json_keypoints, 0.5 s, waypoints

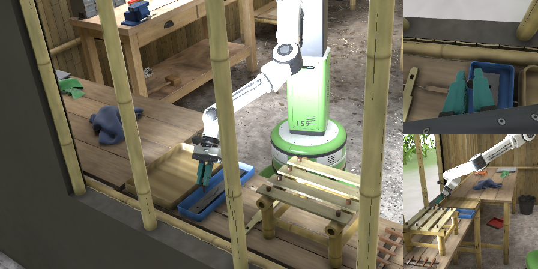R 971 -179 132, 66 -4 -75, -4 -100 1, 14. Camera 2348 442 1190, -79 -35 -50, -34 93 -11
{"arm": {"points": [891.2, -174.2, 222.0, 971.5, -162.0, 132.1, 970.1, -195.5, 132.5]}}

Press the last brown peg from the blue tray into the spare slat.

{"arm": {"points": [892.3, -23.5, 319.4, 969.7, -1.3, 229.9, 972.9, -21.1, 230.0]}}
